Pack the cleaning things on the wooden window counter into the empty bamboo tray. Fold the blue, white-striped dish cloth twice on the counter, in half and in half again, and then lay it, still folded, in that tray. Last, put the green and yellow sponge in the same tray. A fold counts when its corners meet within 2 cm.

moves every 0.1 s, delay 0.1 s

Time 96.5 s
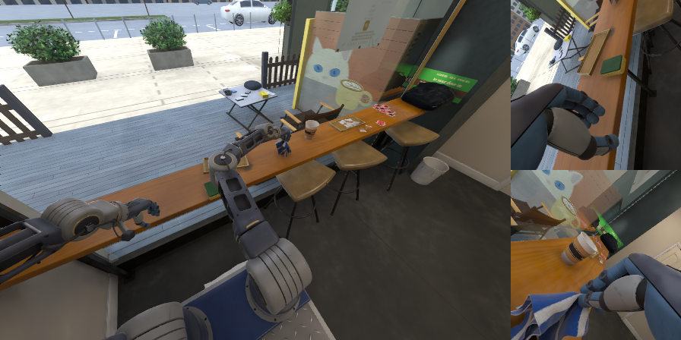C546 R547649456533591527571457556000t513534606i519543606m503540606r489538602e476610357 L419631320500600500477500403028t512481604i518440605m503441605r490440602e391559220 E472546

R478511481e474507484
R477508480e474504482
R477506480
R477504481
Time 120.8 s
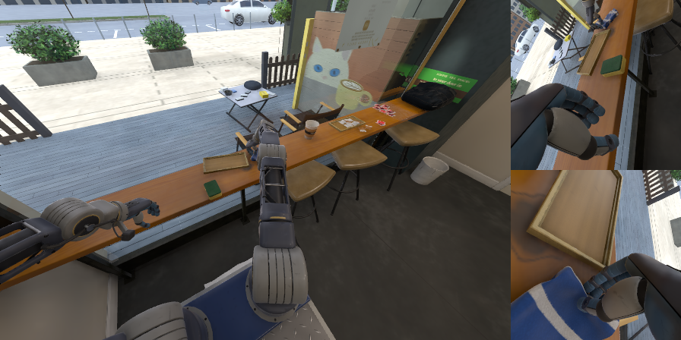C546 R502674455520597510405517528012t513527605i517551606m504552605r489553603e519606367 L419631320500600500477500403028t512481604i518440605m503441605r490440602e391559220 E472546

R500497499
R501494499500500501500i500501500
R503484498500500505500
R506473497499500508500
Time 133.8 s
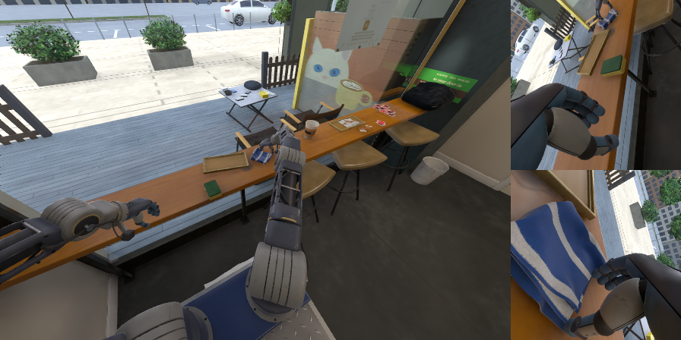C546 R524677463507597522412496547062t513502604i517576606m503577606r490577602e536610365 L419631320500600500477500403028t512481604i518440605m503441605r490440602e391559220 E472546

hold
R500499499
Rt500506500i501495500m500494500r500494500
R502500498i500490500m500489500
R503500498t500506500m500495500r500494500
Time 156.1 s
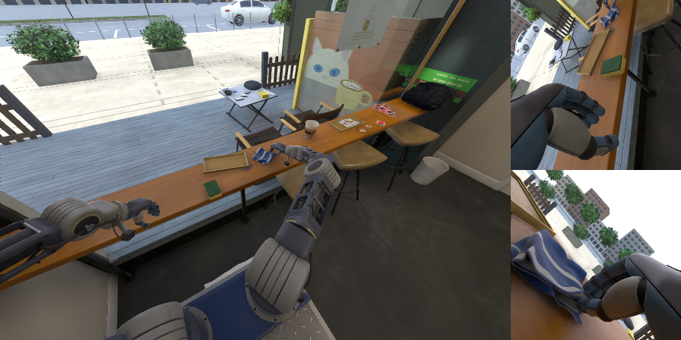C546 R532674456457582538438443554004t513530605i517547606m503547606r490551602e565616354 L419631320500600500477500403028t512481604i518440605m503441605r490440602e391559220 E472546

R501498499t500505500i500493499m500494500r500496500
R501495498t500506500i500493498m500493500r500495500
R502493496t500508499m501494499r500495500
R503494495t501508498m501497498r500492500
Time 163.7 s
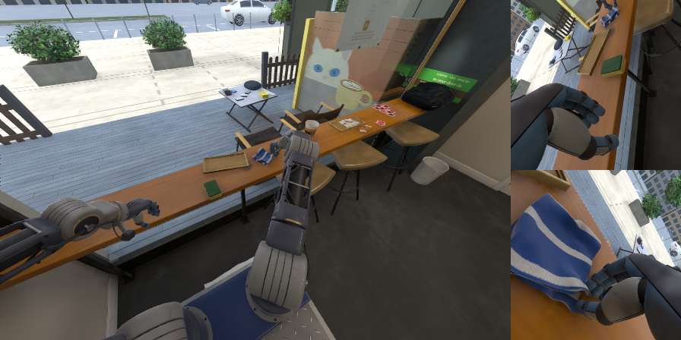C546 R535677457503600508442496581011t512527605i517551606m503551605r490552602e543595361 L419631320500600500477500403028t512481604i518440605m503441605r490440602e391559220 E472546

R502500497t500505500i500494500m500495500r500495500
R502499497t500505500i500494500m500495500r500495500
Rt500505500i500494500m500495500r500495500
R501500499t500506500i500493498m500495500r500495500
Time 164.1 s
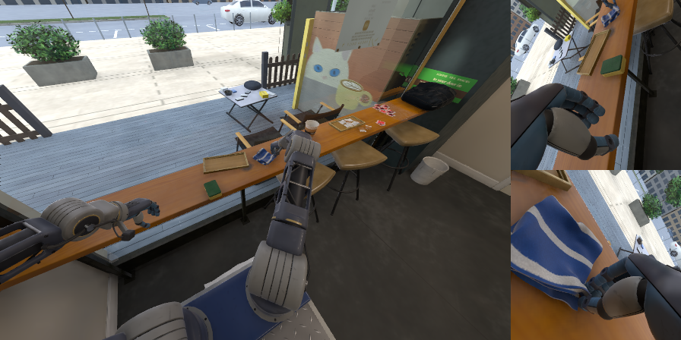C546 R536677456503600508442495581000t512533605i518545606m503544605r490546602e544594361 L419631320500600500477500403028t512481604i518440605m503441605r490440602e391559220 E472546

Rt500506500m500495500r500495500
R500500499t500507499m500496500r500495500
Rt501507498i500496499m500498499
Rt502514496i499493498m501496498
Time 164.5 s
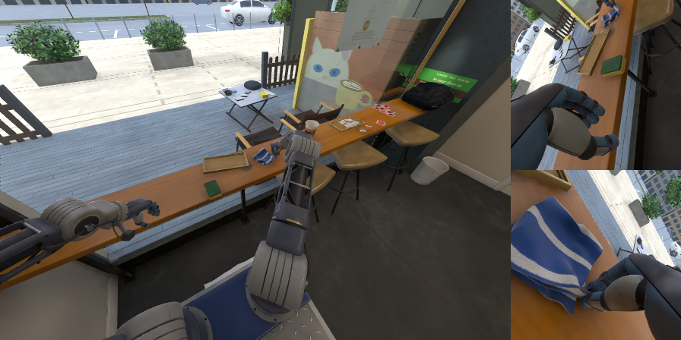C546 R536677456503600508442495581000t512534606i518540605m503540606r489540603e544594361 L419631320500600500477500403028t512481604i518440605m503441605r490440602e391559220 E472546

Rt502516495i499493497m501495497
hold
hold
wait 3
R501496499
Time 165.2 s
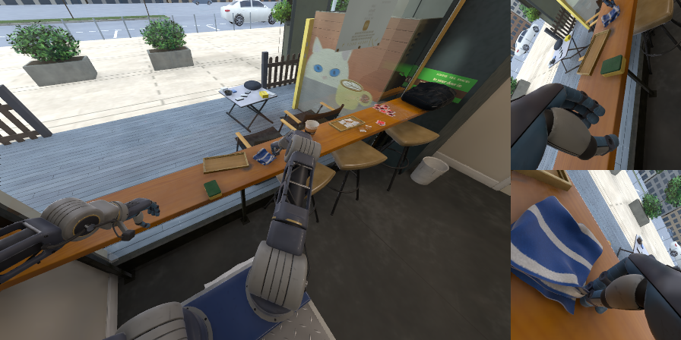C546 R536677456503600508442495581000t512536606i518539605m504540606r490538602e544594361 L419631320500600500477500403028t512481604i518440605m503441605r490440602e391559220 E472546

R501493500
R501490500
R501489500m500495498
R502489500
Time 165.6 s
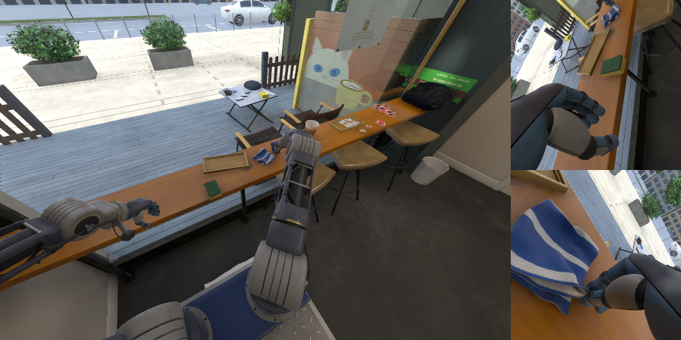C546 R536674456503600508442495581000t511536605i518539605m504540606r490538602e544593361 L419631320500600500477500403028t512481604i518440605m503441605r490440602e391559220 E472546

R501490500
hold
R500497499
hold
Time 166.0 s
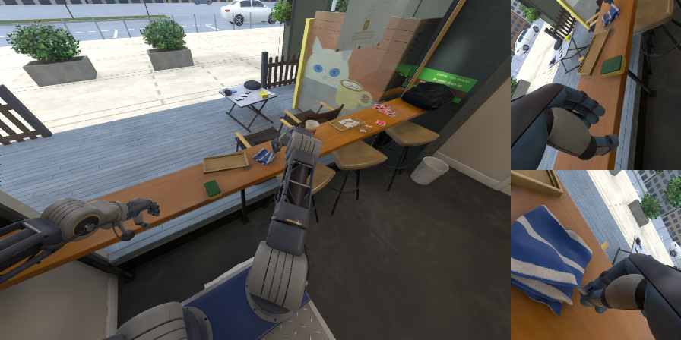C546 R536671456503600508442495581000t511536605i518539605m503539606r490538602e544591360 L419631320500600500477500403028t512481604i518440605m503441605r490440602e391559220 E472546

hold
R502499498504498504500
R502499497508497508500
R504499496509497510500
R502499496510496511500
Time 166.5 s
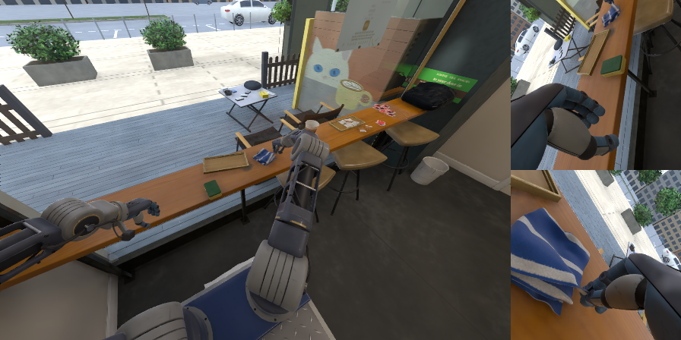C546 R536671456493598516440483578000t511536605i518539605m503539606r490538602e552593357 L419631320500600500477500403028t512481604i518440605m503441605r490440602e391559220 E472546

R503499496510496511500
R503499497510496510500
R503498497510496510500
R502499496509497510500
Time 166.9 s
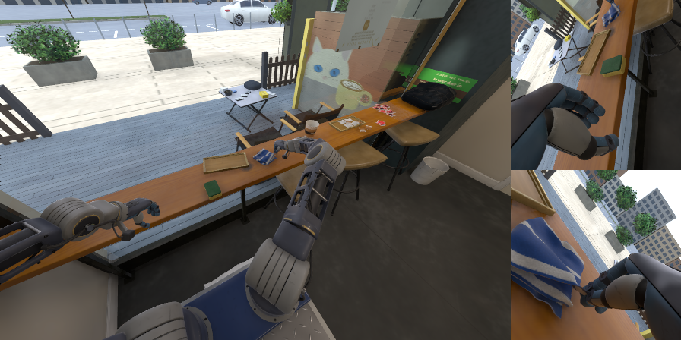C546 R537671455479594528439465572000t511536605i518539605m503539606r490538602e562598354 L419631320500600500477500403028t512481604i518440605m503441605r490440602e391560220 E472546

R502499496509497511500
R502499497509496510500
R503499498506498506500
hold
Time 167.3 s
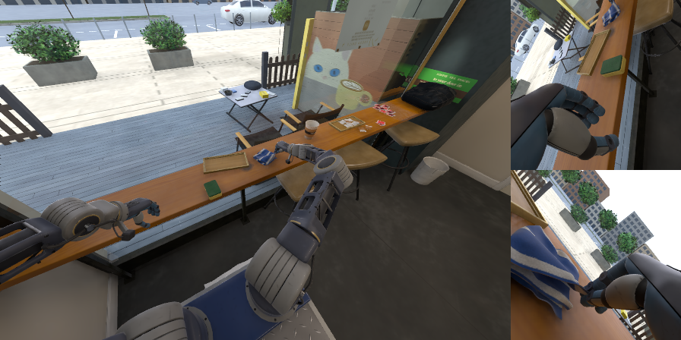C546 R537671455465585539443448563000t511536605i518539605m503539606r490538602e572609349 L419631320500600500477500403028t512481604i518440605m503441605r490440602e391559220 E472546

R500499499
hold
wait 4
R499501499
R497503499
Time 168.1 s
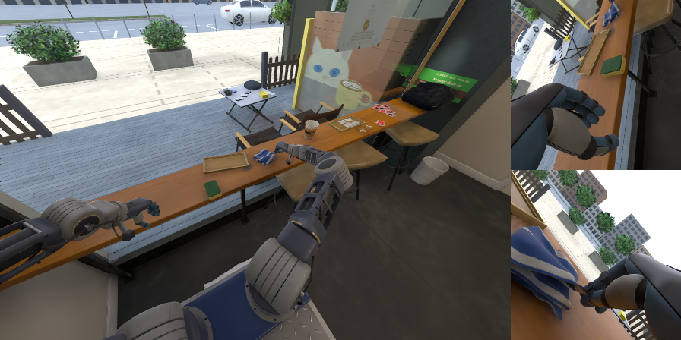C546 R537671455465585539443447563000t511536605i518539605m503539606r490538602e572609349 L419631320500600500477500403028t512481604i518440605m503441605r490440602e391559220 E472546

R496504499
R497503499
R498502499
hold
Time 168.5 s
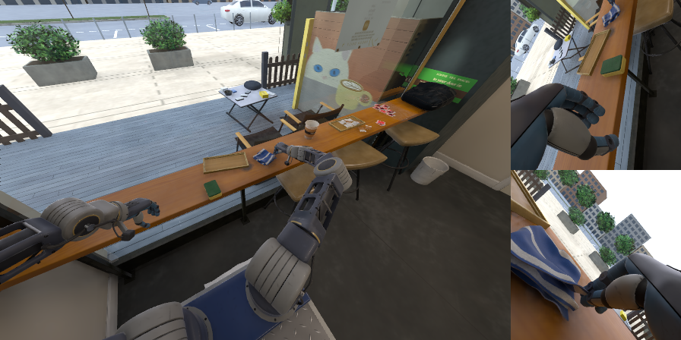C546 R536673455465585539443447563000t511536605i518539605m503539606r490538602e571611349 L419631320500600500477500403028t512481604i518440605m503441605r490440602e391559220 E472546

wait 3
Rt502510497i499497499m501499499r500503500
Rt502498499i500506501m500508500r499509500
Rt502488499i501515501m500512499r499516500
Ri500517501m500514500r500516500
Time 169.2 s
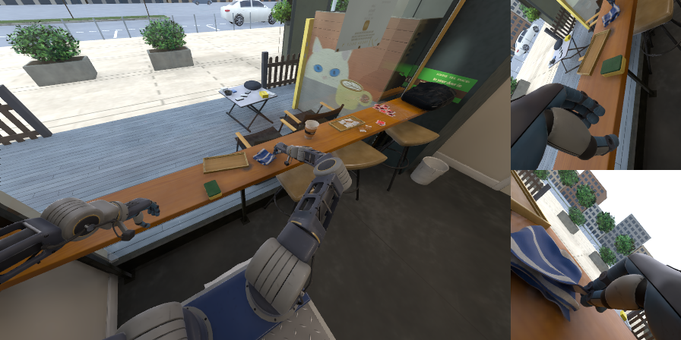C546 R536673455465585539443447563000t511536605i518540605m503542606r489542602e571611349 L419631320500600500477500403028t512481604i518440605m503441605r490440602e391559220 E472546

Rt501487499m500510499r501510500
Rm500507500r501505500
Rt500496500i500503499
hold
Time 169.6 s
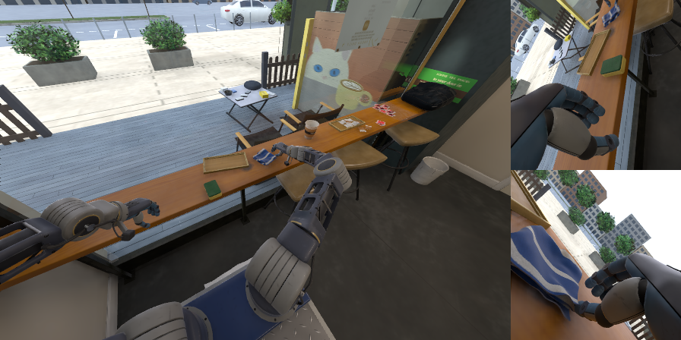C546 R536673455465585539443447563022t513522604i518557606m503556605r490557602e571611349 L419631320500600500477500403028t512481604i518440605m503441605r490440602e391559220 E472546

hold
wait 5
R503495498
R506489496
R505488497498499498500
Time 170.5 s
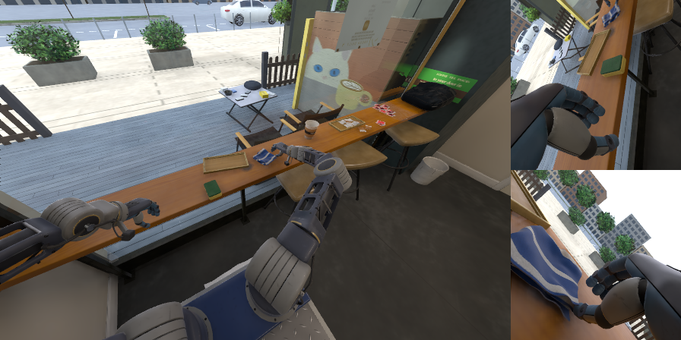C546 R536672454465585539443447563024t513521604i518558605m503557605r490558602e572609349 L419631320500600500477500403028t512481604i518440605m503441605r490440602e391559220 E472546

R502491500494498494500
R500494502491497491500
R499494503490497490500
R499495504489497489500
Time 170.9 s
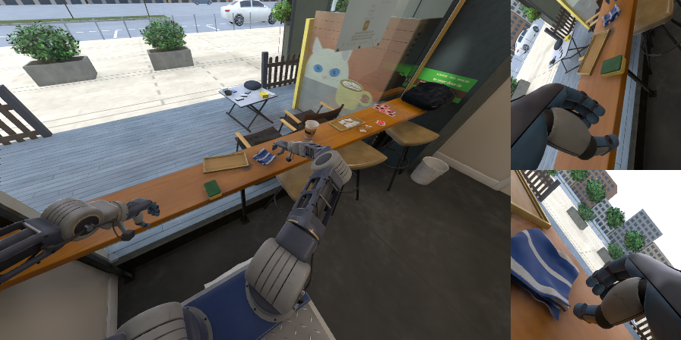C546 R538669454472591529436459565024t513521604i518558605m503557605r490558602e564602353 L419631320500600500477500403028t512481604i518440605m503441605r490440602e391559220 E472546

R498496504489497488500
R498496504489497488500
R498496505489498489500
R498497505490498489500
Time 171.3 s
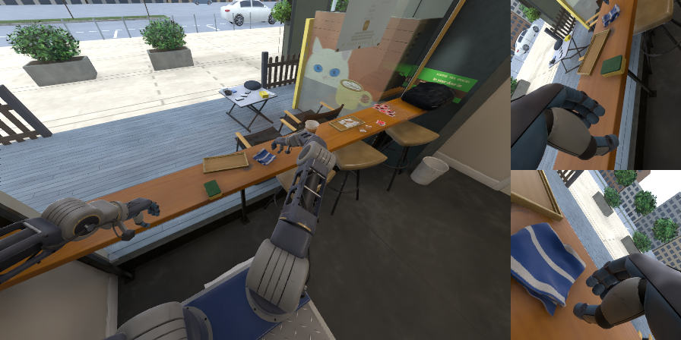C546 R537668456485598515429479567024t513521604i518558605m503557605r490558602e554600358 L419631320500600500477500403028t512481604i518440605m503441605r490440602e391559220 E472546

R498497504490497489500
R498497502492498492500
R498499500496499496500
hold
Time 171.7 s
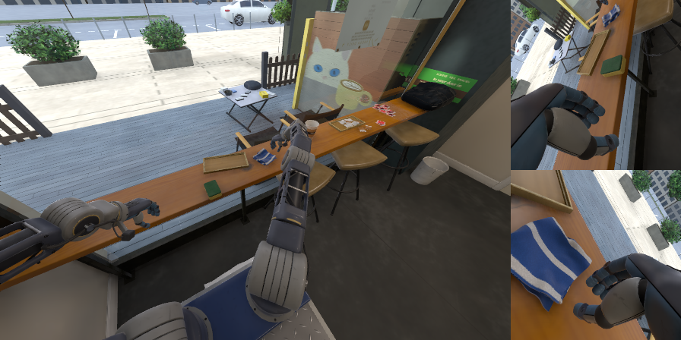C546 R537667457500600500425500566024t513521604i518558605m503557605r490558602e541611364 L419631320500600500477500403028t512481604i518440605m503441605r490440602e391559220 E472546

hold
R500499499501500500500
R499501497503501500500
R496504491505502500500
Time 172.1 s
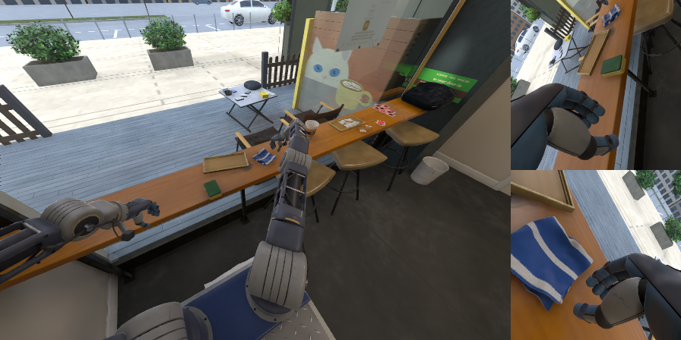C546 R537667457500600500425500566024t513521604i518558605m503557605r490558602e541610364 L419631320500600500477500403028t512481604i518440605m503441605r490440602e391559220 E472546

R495505487506503500500
R495508488505502500500
R497513492504501500500
R498515495502501500500
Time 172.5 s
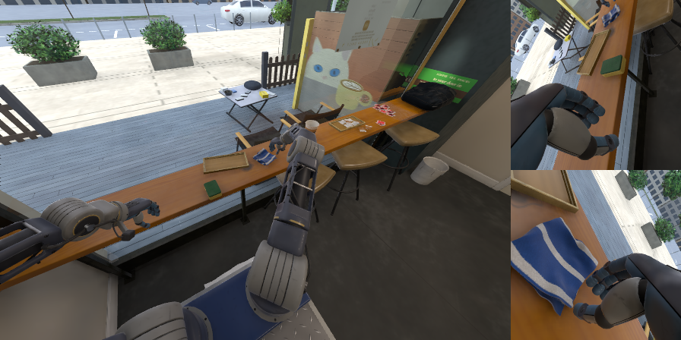C546 R535670454501600507427495568024t513521604i518558605m503557605r490558602e547595360 L419631320500600500477500403028t512481604i518440605m503441605r490440602e391559220 E472546

R499514497
R499509499
R500504499
hold
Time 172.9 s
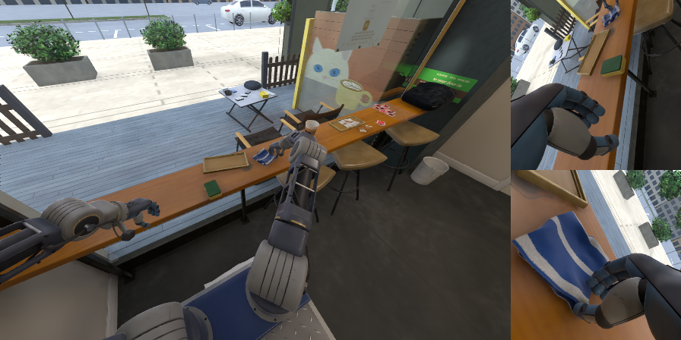C546 R534676453501600509428494569024t513521604i518558605m503557605r490558602e548596360 L419631320500600500477500403028t512481604i518440605m503441605r490440602e391559220 E472546

hold
Ri499500501
hold
hold
R500500499
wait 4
R501501499i501500500
Ri501500499
hold
hold
hold
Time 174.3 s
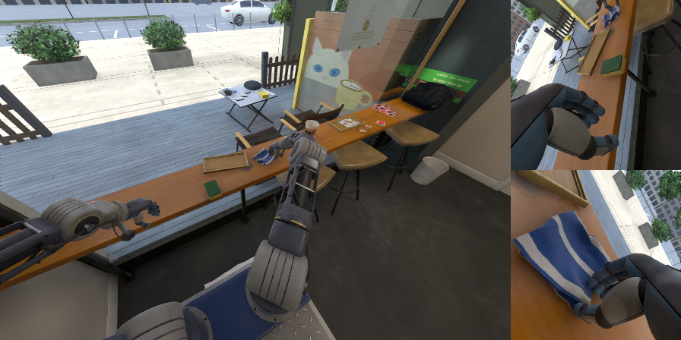C546 R534677453500600509428494569024t513521604i518558605m503557605r490558602e549597360 L419631320500600500477500403028t512481604i518440605m503441605r490440602e391559220 E472546

R500501499
hold
Ri500500501
hold
Rt499500500
Rt500502500m500499500r500494500
Rt500506499i500497499m500498499
Rt501510498i499495499m501496499
Rt501509498r500498500
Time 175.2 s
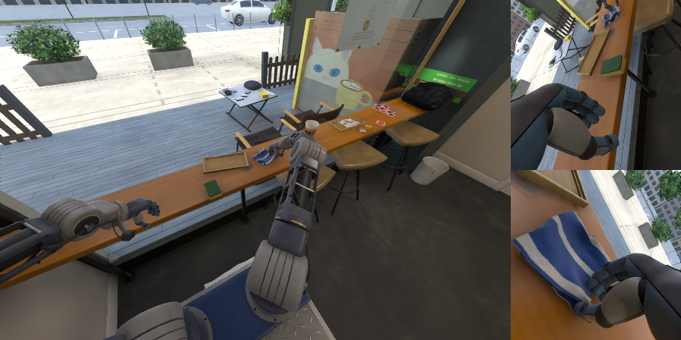C546 R534677453500600509428494569019t513524604i518556605m503556605r490553602e549597360 L419631320500600500477500403028t512481604i518440605m503441605r490440602e391559220 E472546

Ri500496499r500499500
Rt500504499i500496499m500498500r500498500
R501501499t500502500
R501501499t499500500i500498500r500498500
Rt499498501i500500501
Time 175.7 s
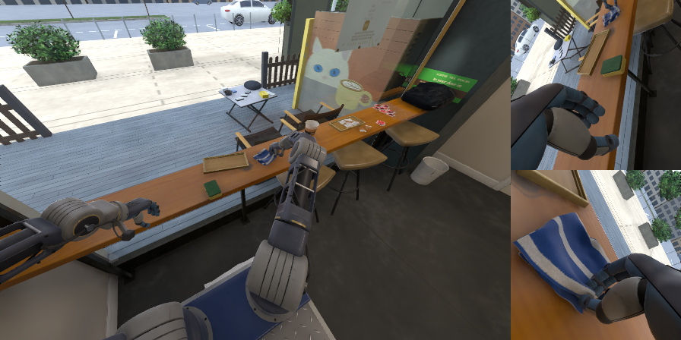C546 R534677453500600509428494569008t513531603i517552604m504552604r490549602e548597360 L419631320500600500477500403028t512481604i518440605m503441605r490440602e391559220 E472546

Rt499497501r500498500
Rt500497501
R501500498t500497501
R501496498
R501494499i500501500
Rt500499500r500499500
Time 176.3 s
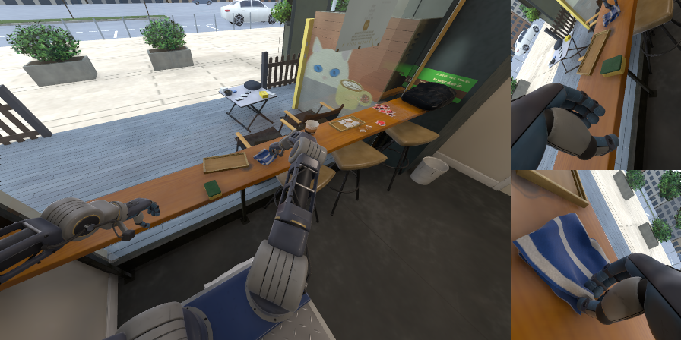C546 R534676453500600509428494569011t513528604i517552605m504552604r490548602e549596360 L419631320500600500477500403028t512481604i518440605m503441605r490440602e391559220 E472546

R500497499
hold
Rt500499500
Rt500497501i500502501m500503501r500507500
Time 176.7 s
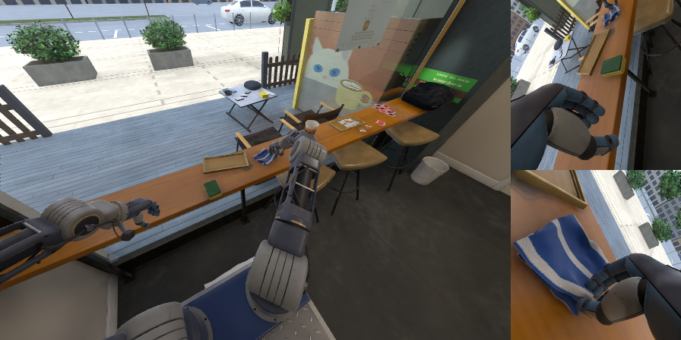C546 R534675453501600509428494569013t513527604i517553605m504552604r490547602e548596360 L419631320500600500477500403028t512481604i518440605m503441605r490440602e391559220 E472546

Rt500493501i500506501m500506501r500510500
R501498499t500493500i500506500m500507500r500508500
R502498498m500505500r500507500
R503498497i500502500
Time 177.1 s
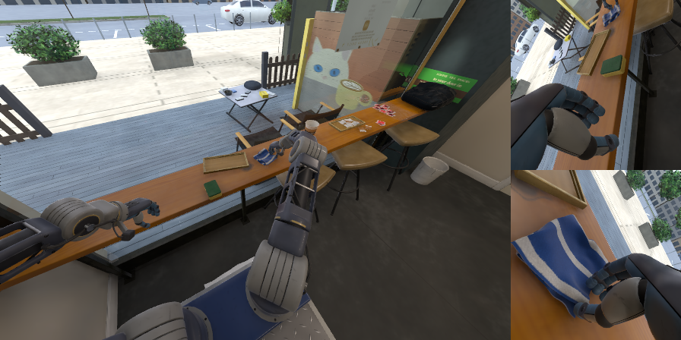C546 R534675453501600509428494569026t512520604i517558605m504559605r490557602e549595360 L419631320500600500477500403028t512481604i518440605m503441605r490440602e391559220 E472546

R503498497r500503500
R502497498
R502495498
R501492499
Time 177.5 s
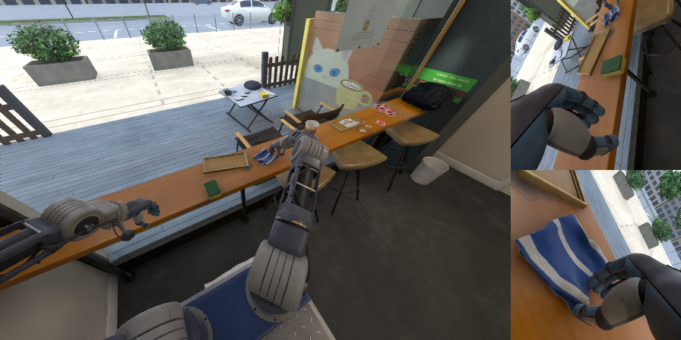C546 R535674452501600509428494569027t512520604i517559606m504560605r490560602e549594359 L419631320500600500477500403028t512481604i518440605m503441605r490440602e391559220 E472546

R500489499
R499485499
R499482500
R499487500
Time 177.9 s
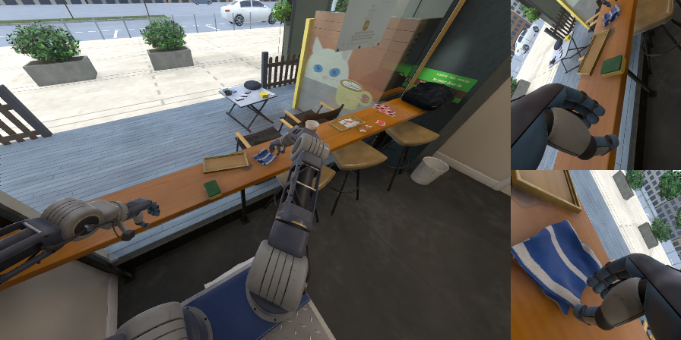C546 R535669452501600509428494569027t512520604i517559606m504560605r490560602e549592358 L419631320500600500477500403028t512481604i518440605m503441605r490440602e391559220 E472546

hold
hold
R499506501501501502500t500498500i500501500m500501500r500501500
R498514503501503503500
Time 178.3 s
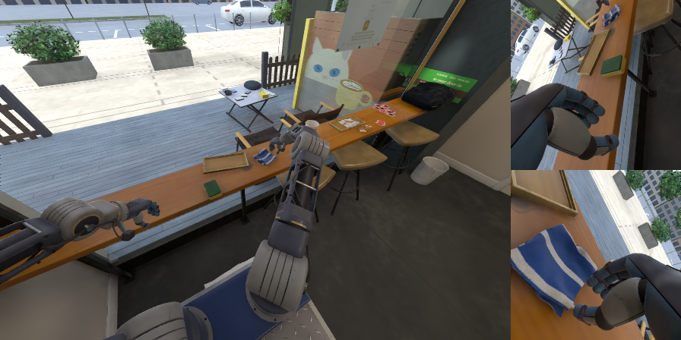C546 R534668453500600509428493569028t512519604i517560606m504560605r490560602e549591358 L419631320500600500477500403028t512481604i518440605m503441605r490440602e391559220 E472546

R499517502
R499514500
R500512499
R501509499
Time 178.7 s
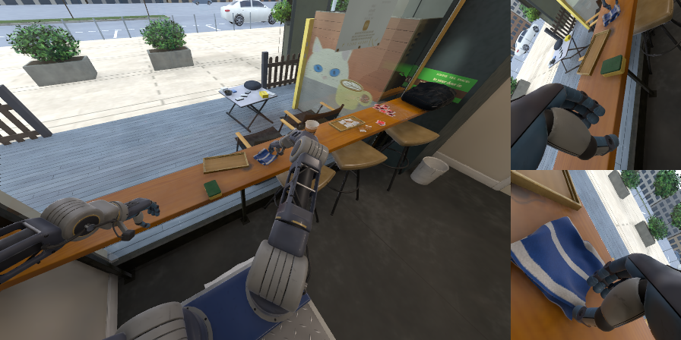C546 R534675453498600509430492571030t512518604i517560606m504561605r490561602e549596359 L419631320500600500477500403028t512481604i518440605m503441605r490440602e391559220 E472546

R501504499
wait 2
R500500499
R500501499
R500502499
hold
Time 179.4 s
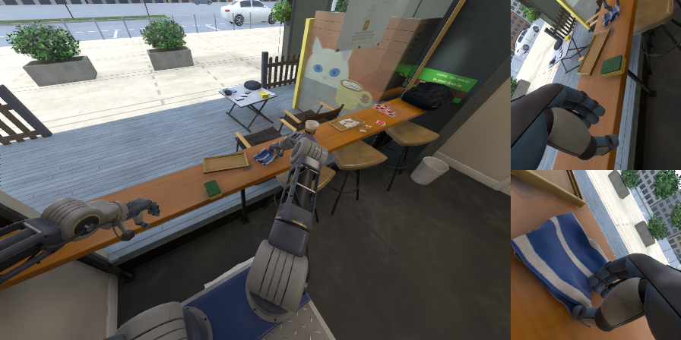C546 R534677453498600510430492571030t512518604i517560605m504561605r490561602e549597360 L419631320500600500477500403028t512481604i518440605m503441605r490440602e391559220 E472546

hold
Rt501501501
hold
hold
R500503499i501501499
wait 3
Rt500507500i499497501m500495500r500494500
hold
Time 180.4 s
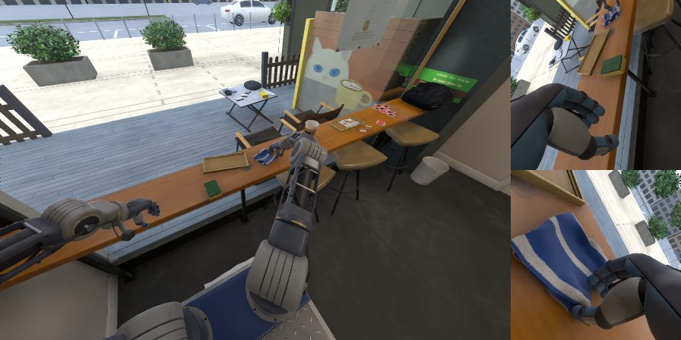C546 R534677454499600510430492571030t513518605i518561605m504560605r490561602e549597360 L419631320500600500477500403028t512481604i518440605m503441605r490440602e391559220 E472546

R500502498i500496500m500495500r500494500
R500502498500500501500t500506499i500495500m500495500r500494500
Rt500506499i500495500m500495500r500494500
Rt500505500i500495500m500495500r500494500
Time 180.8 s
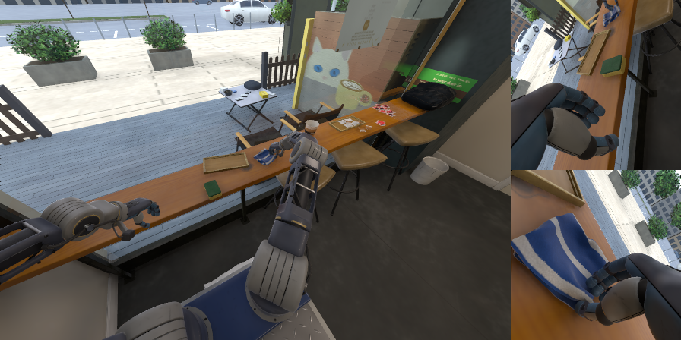C546 R534677453498600510430492571016t512526604i518556606m504553605r490551603e549597360 L419631320500600500477500403028t512481604i518440605m503441605r490440602e391559220 E472546

Rt500504500i500494500m500495500r500494500
Rt500504500i500494500m500495500r500494500
Rt500505500i500493500m500495500r500494500
R501503499t500505500i500492499m500495500r500494499
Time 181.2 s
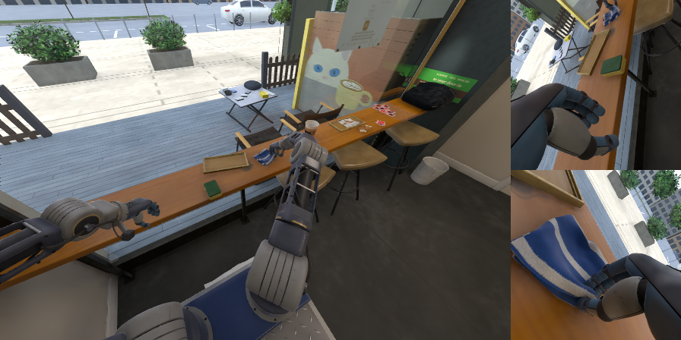C546 R534676454498599510430491571007t512530605i518553606m504547605r490545603e550597360 L419631320500600500477500403028t512481604i518440605m503441605r490440602e391559220 E472546

Rt500505500i500491499m500495500r500494499
R501503498t500506500i500497499m500494500
Rt500506500m500494500
Rt501508499m500494499
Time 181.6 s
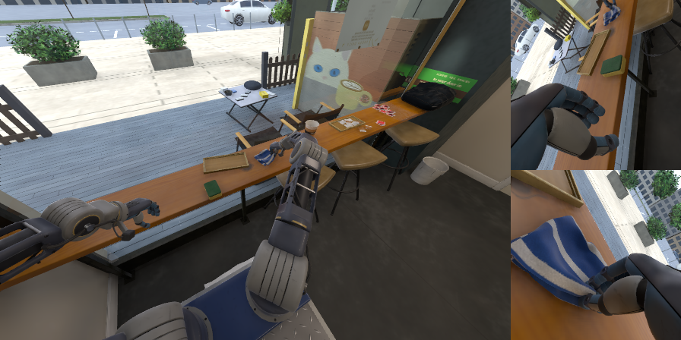C546 R534676454497599510430491571000t512533606i518549606m504543607r490538602e550597360 L419631320500600500477500403028t512481604i518440605m503441605r490440602e391560220 E472546

R501502498t501510496i499491498m500496497
Rt501518494i499485497m501493496
Rt502522491i499483495m501491495
hold
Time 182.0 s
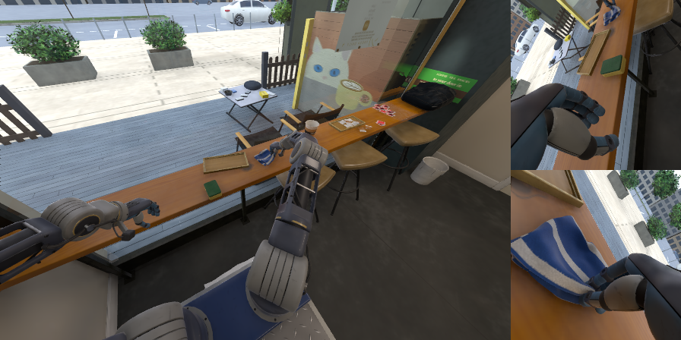C546 R534676454498599510430491571000t513535606i519547607m504541606r490538602e550597360 L419631320500600500477500403028t512481604i518440605m503441605r490440602e391559220 E472546

R500503498t501523491i498484494m500491496
Rt502523491
Rt503523491
Ri494487495
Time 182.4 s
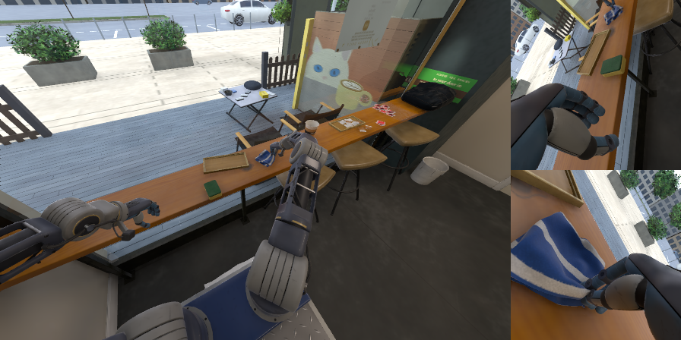C546 R534676454498599510430491571000t511538605i523544606m503536604r490538602e550597360 L419631320500600500477500403028t512481604i518440605m503441605r490440602e391559220 E472546

hold
Rm501497498
Ri499484494
hold
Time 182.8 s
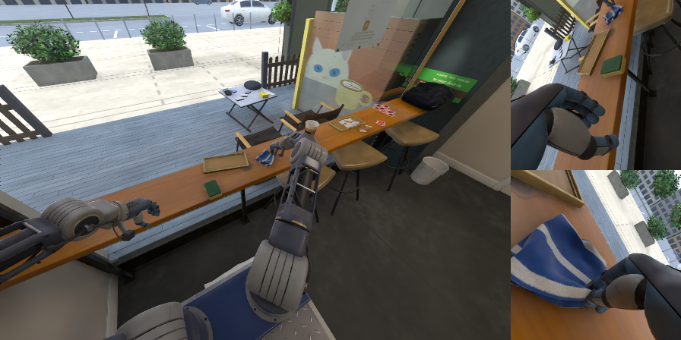C546 R534676454498600510430491571000t509538605i516546606m503537605r490538602e550597360 L419631320500600500477500403028t512481604i518440605m503441605r490440602e391559220 E472546

hold
hold
R501499498
R501496498
hold
